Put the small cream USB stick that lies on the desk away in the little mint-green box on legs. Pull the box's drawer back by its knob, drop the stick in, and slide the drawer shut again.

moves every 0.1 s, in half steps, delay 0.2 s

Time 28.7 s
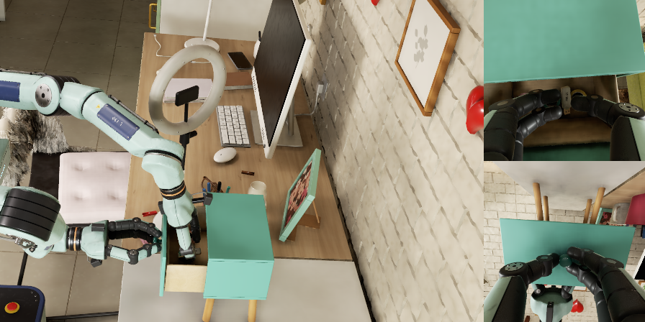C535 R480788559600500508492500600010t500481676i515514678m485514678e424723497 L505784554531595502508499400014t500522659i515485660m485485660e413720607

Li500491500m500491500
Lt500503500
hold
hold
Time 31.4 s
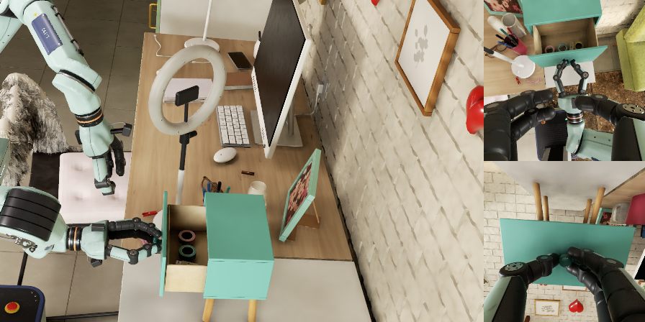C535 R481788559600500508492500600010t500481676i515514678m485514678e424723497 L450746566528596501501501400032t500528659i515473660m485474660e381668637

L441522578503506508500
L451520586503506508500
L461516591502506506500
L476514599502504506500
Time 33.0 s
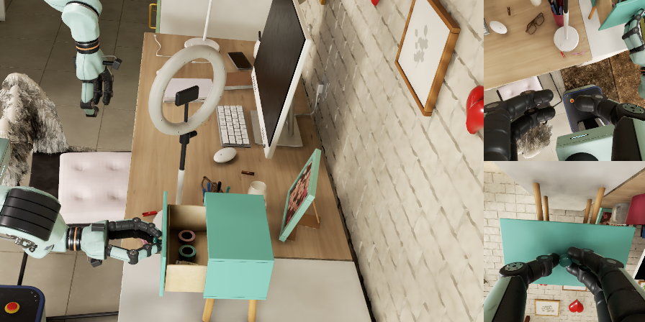C535 R480788559600500508492500600010t500481676i515514678m485514678e424723497 L432743639514599500487502401032t500528659i515473660m485474660e347657681

hold
hold
hold
R506520501
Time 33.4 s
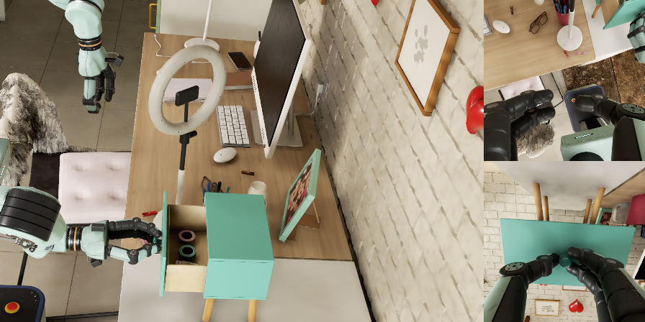C535 R480788559600500508492500600010t500481676i515514678m485514678e424723497 L432743642514599500487502401032t500528659i515473660m485474660e345658682

R511520502
R518520503
R521520503
R524520504
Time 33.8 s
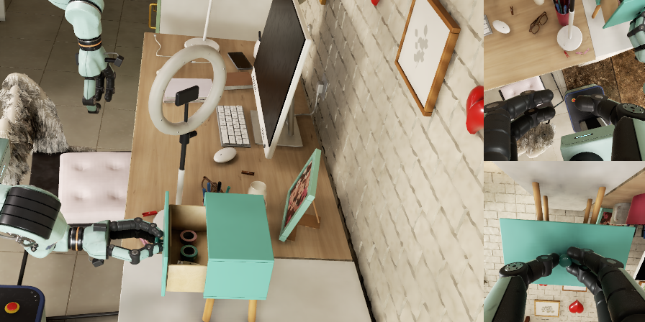C535 R483788559600500508492500600010t500481676i515514678m485514677e424722498 L432743642514599500487502401032t500528659i515473660m485474660e346658682

R524520504
R524520504
R524520504
R525520503
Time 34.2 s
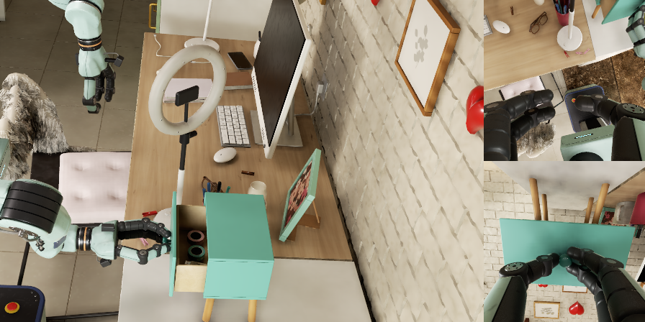C535 R488788559600500508492500600010t500481676i515514678m485514677e424720501 L432743642514599500487502401032t500528659i515473660m485474660e345658682

R527520504m500490496
R528518503e499496506
R528518503
R527518502
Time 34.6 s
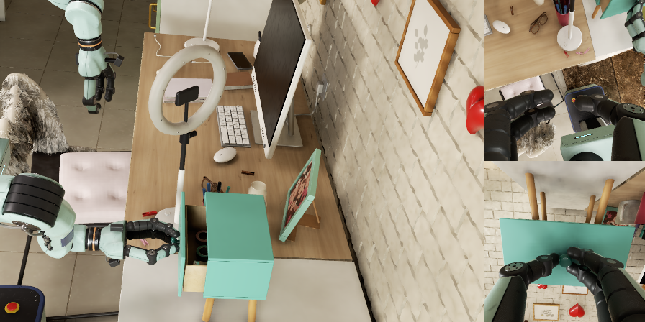C535 R493788560600500508492500600010t500481676i515514678m485514678e425719503 L432743642514599500487502401032t500528659i515473660m485474660e345658682

R524518501 L498520501
R524520501
R523520502
R523520502
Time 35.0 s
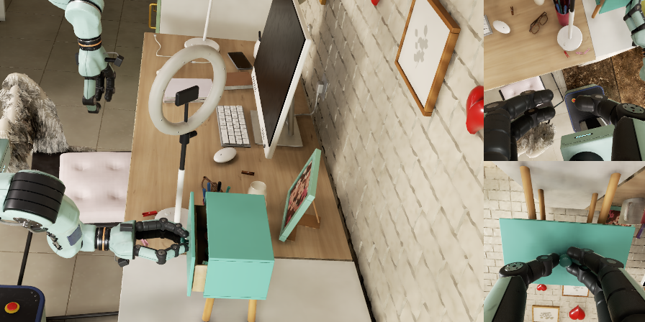C535 R499788560600500508492500600010t500481676i515514678m485514678e425717504 L432743642514599500487502401032t500528659i515473660m485474660e345658682

R520520501
R517522501 L500522500
R514522500
R510522501
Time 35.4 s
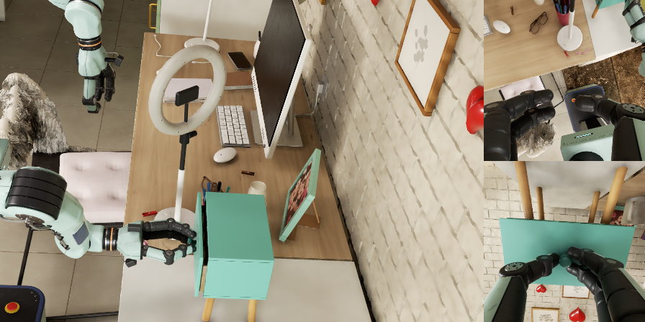C535 R503788561600500508492500600010t500481676i515514678m485514678e426717506 L432743642514599500487502401032t500528659i515473660m485474660e345658682

R507522500
hold
hold
hold
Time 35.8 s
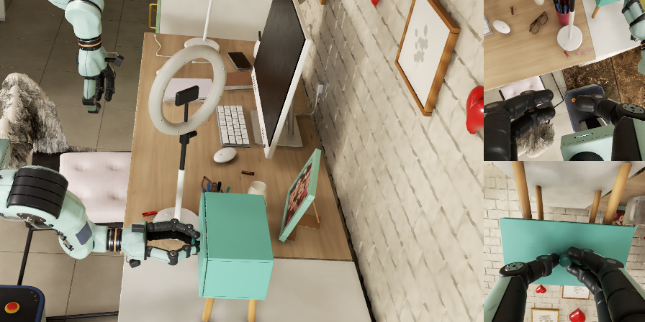C535 R505788561600500508492500600010t500481676i515514678m485514678e426717507 L432743642514599500487502401032t500528659i515473660m485474660e345658682

Rt500507497i500494498m500495498
Rt500499500i500499500m500499500
Ri500501500m500501500
hold
Rt500499500i500501500m500501500
Ri500502500m500502500
Rt500495500i500506500m500506500
Rt500490500i500513500m500513500
Rt500484500i500518500m500518500
Rt500481500i500521499m500518500
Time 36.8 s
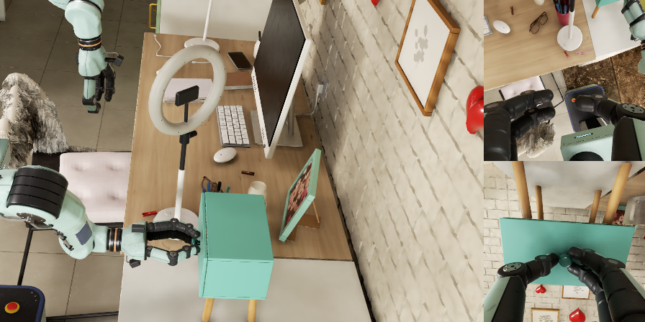C535 R505788561600500508492500600019t500477676i515518678m485519678e426717507 L432743642514599500487502401032t500528659i515473660m485474660e345658682

Ri500522499m500518500
Rt500495500i500514499m500515499
Rt500501501i500501501m500511500
Ri500495501m500503500
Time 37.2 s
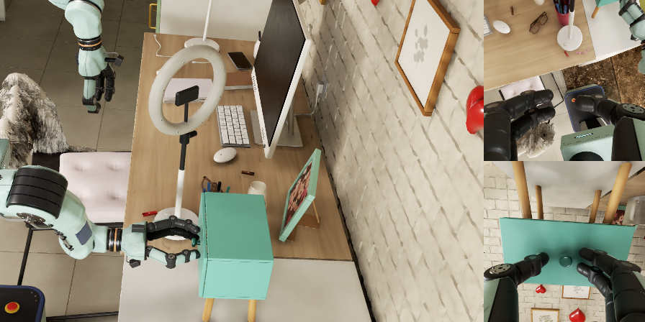C535 R505788561600500508492500600060t500458676i515542677m485539677e426717507 L432743642514599500487502401032t500528659i515473660m485474660e345658682

Rt500502500i500494501m500495501
Rt500505499i500498500m500496500
Rt500512497i500494499m500491499
Rt500516496i500490498m500488498
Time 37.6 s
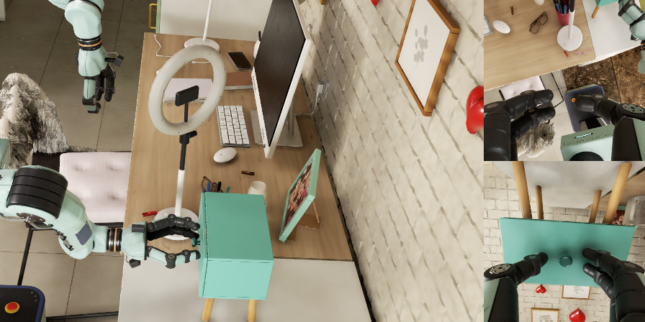C535 R505788561600500508492500600059t500460677i515540678m485543678e426717507 L432743642514599500487502401032t500528659i515473660m485474660e345658682

Rt500510498i500491499m500490499
Rt500491502i500502501m500501501
Rm500505502
hold
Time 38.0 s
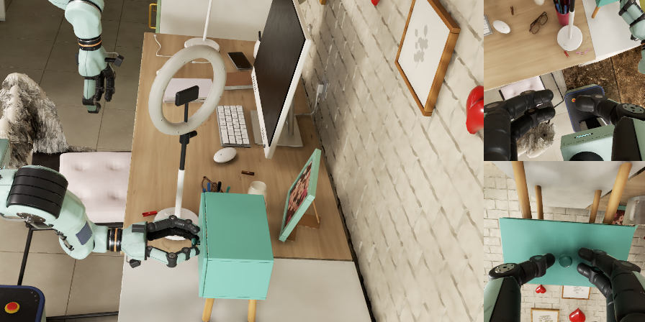C535 R505788561600500508492500600037t500474673i515532676m485533676e426717507 L432743642514599500487502401032t500528659i515473660m485474660e345658682

Ri500504501m500503501
R499522498
R489522498m500503500
R477522498m500501500
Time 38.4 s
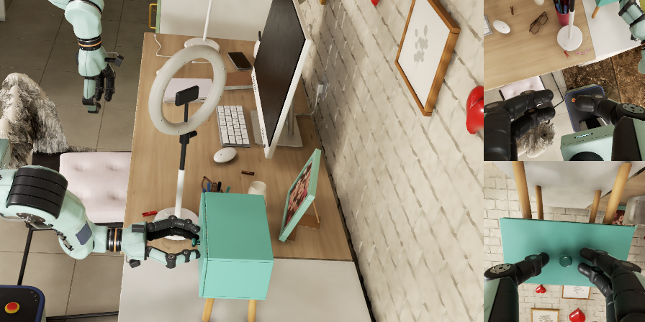C535 R505788561600500508492500600053t500461676i515537678m485537678e426717507 L432743642514599500487502401032t500528659i515473660m485474660e345658682

R461522499
R450520499
R442518495
R441516490
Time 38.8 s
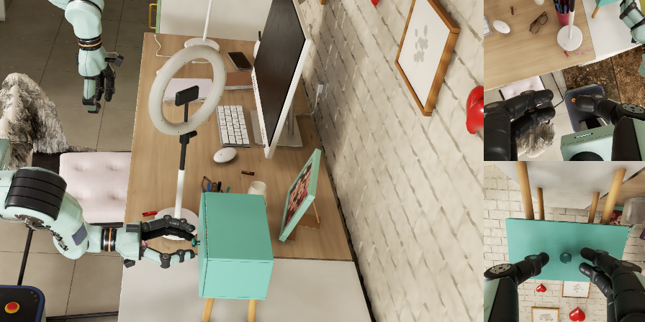C535 R500788561600500508492500600055t500461676i515538678m485539678e425717505 L432743642514599500487502401032t500528659i515473660m485474660e345658682

R446512490
R453508490e489506472
R464510492
R475516495
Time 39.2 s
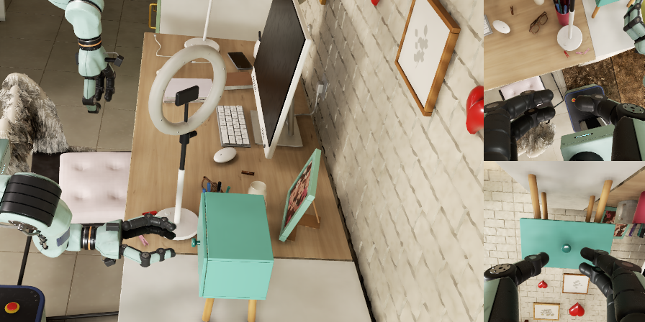C535 R487786559600501508492500600055t500461676i515538678m485538678e423717499 L432743642514599500487502401032t500528659i515473660m485474660e345658682

R487520499
hold
hold
hold
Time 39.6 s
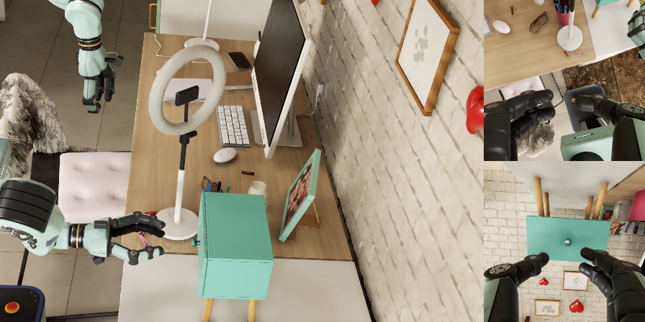C535 R482785558600500508492500600055t500461676i515538678m485538678e422718497 L432743642514599500487502401032t500528659i515473660m485474660e345658682

hold
hold
hold
hold
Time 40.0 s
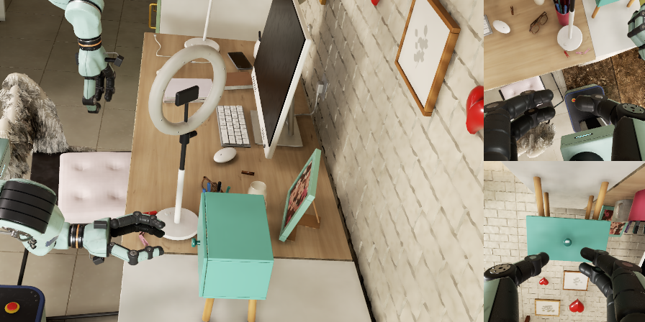C535 R482785558600500508492500600055t500461676i515538678m485538678e422718497 L432743642514599500487502401032t500528659i515473660m485474660e345658682

hold
hold
hold
hold
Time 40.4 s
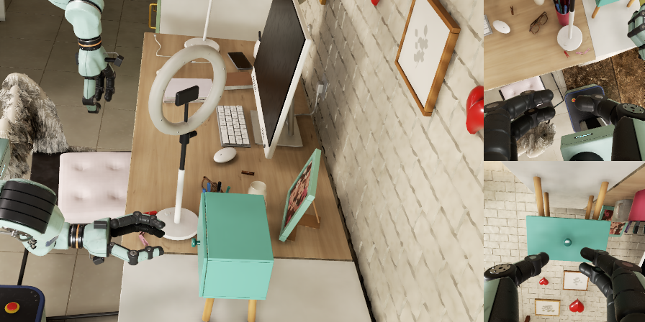C535 R482785558600500508492500600055t500461676i515538678m485538678e422718497 L432743642514599500487502401032t500528659i515473660m485474660e345658682

done
